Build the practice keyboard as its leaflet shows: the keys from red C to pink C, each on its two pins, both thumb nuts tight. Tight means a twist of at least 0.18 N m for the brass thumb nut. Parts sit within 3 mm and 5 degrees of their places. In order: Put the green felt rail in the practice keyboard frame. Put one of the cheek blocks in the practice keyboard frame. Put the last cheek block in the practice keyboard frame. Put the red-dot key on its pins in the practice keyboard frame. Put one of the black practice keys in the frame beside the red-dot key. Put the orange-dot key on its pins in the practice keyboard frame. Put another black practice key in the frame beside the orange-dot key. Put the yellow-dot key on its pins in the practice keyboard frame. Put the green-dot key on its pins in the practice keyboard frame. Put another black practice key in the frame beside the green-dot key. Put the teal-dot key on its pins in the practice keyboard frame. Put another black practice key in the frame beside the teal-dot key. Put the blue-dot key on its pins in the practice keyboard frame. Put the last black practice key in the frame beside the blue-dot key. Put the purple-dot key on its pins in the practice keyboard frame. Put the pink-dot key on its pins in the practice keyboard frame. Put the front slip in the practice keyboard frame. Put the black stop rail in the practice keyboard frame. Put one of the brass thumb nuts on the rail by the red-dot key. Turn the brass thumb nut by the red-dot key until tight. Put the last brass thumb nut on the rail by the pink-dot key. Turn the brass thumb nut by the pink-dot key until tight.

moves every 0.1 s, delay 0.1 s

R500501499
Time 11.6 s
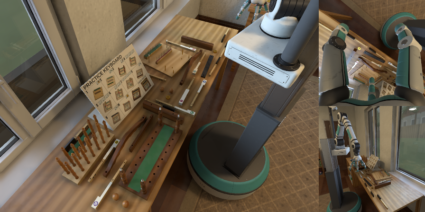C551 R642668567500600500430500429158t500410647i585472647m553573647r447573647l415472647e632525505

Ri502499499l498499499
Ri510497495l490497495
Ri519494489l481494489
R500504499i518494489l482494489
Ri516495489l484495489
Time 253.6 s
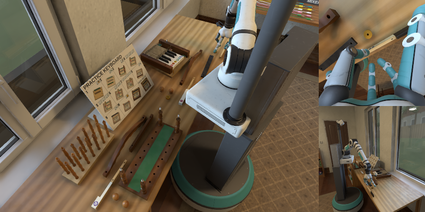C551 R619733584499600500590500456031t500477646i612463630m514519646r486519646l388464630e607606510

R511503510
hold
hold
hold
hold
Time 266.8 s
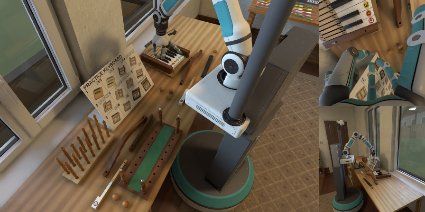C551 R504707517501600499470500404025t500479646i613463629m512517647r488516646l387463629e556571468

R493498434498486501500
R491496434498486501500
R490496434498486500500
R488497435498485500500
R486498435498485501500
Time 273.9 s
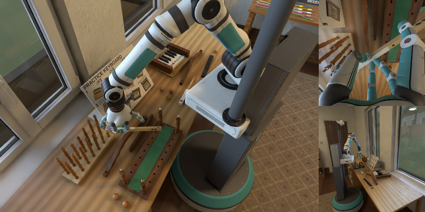C551 R464702390502600500501500400006t500488646i590471644m506509647r494509646l408470644e543572418

R524496562500537499500
R524496562500538498500
R525496561500539498500
R525496561500539499500
R524495561500540499500
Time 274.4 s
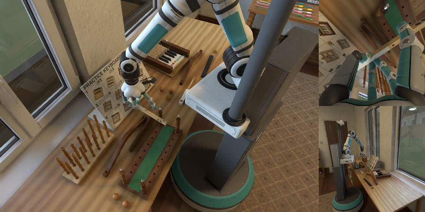C551 R476700423503600496435499424006t500488646i589471645m506509647r494509646l410471645e553565432

R523495562500541499500
R523497562500541499500
R524497562500541499500
R524496562500541499500m489477482r511480484
R524496562500540499500
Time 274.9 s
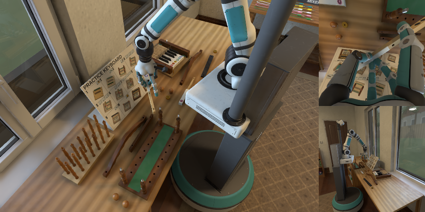C551 R488697456500600494400499491006t500488646i589471645m506509647r494509646l410471645e562562442

R524496562500540499500
R525496561500540500500
R524495561500539500500
R524495561500539500500
R523496562500538500500
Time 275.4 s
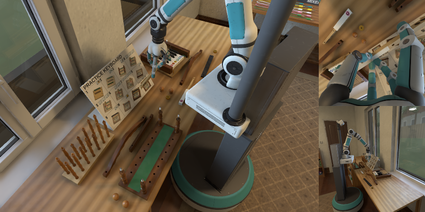C551 R499695486496600493417500555006t500488646i589471645m506509646r494509646l410471645e566561449

R523496562500537500500
R523496562500536500500
R523496562501534500500
R524497562501533500500
R524497562501532500500m490477483
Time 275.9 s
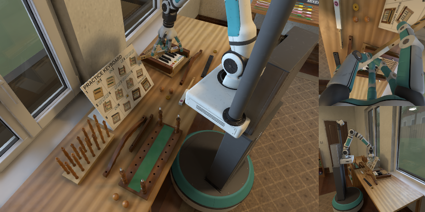C551 R511692519492600497471501596006t500488646i589471645m506509646r494509646l410471645e568564460

R524497563501530501500
R523497563501528501500
R523499562500525500500
R522505560501523500500
R520521553501522500500
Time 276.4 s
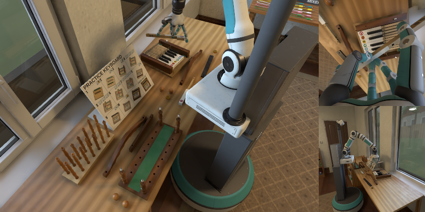C551 R525691555491600501530501595006t500488646i589471645m506509646r494509646l410471645e570573480

R518537544501519500500
R512551529501516500500r510480485
R506559515501513501500
R502557505501508501500
R501549501
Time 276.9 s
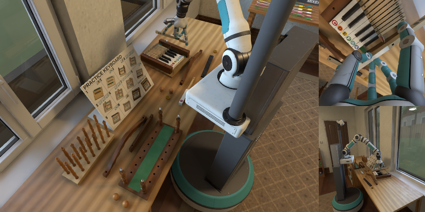C551 R531714572492600504558502581006t500488646i589471645m506509646r494509646l410471645e567589497

R500536500
R501525499501499500500m491476483r509480485
R501513499
Rt500522485i499500501m494480487r506483489l502501501
Rt500520487m496482489r505485491
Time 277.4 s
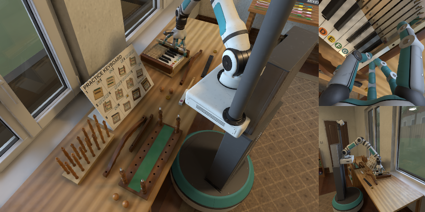C551 R531728573492600505559501581006t500488646i589471645m506509646r494509646l410471645e565595501

Rl501500500
R502501500
R504501499500500501500
R506500498500500502500
R505499499
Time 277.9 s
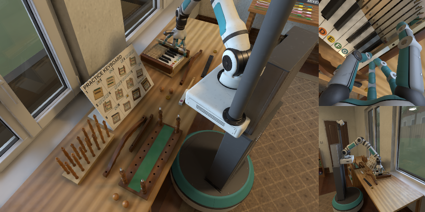C551 R532728572491599506559501581007t500488646i588471646m507509647r494509646l412471645e566595501

hold
Rt500521486i501500499r504485491l499500500
hold
hold
R501501499502500504500
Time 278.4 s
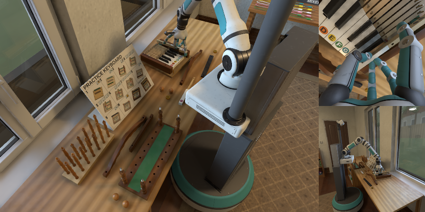C551 R532728572490599505559501581007t500488646i589471645m507509647r494509646l411471645e566594501

R502501499503500506500
R503500500503500504500
hold
R501501500500500501500
hold
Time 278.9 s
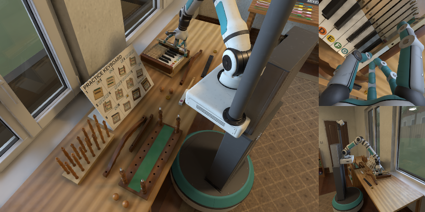C551 R532728572485598509559502581007t500488646i589471645m507509647r494509646l411471645e568593501

hold
R502501499
R502502499500501500500
R502503500500501499500
R502504500
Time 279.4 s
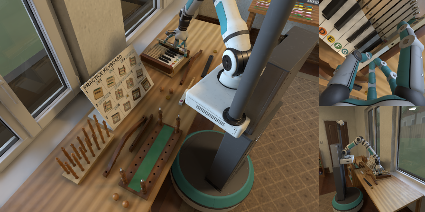C551 R533728572485599509560502580007t500488646i589471645m507509647r494509646l411471645e568593501

R502505500
R502506500
R502506500t500522485m496482489r503485491
R502505500
R501505500
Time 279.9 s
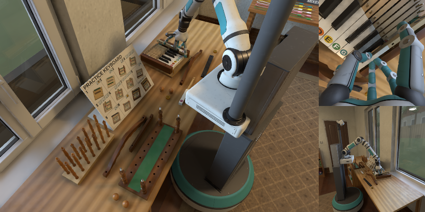C551 R533731572486599509559501580007t500488646i589471645m507509647r494509646l411471645e567595502

hold
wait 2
Rt500512493m497491495r502492496
Rt500501500m500499500r500499500
Rt500499500m501500500r500501500
Rm501500500r499501500
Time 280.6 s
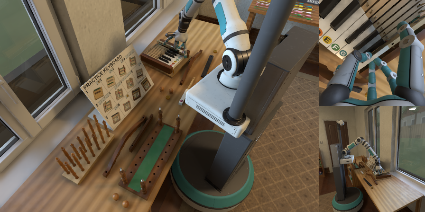C551 R533732572486599509559501580009t500486647i589471645m507510647r494510646l411471645e567595502

Rt500500499m500500499
Rt500500499m500501499r499501499
Rt500498499m501502499r498502499
hold
hold
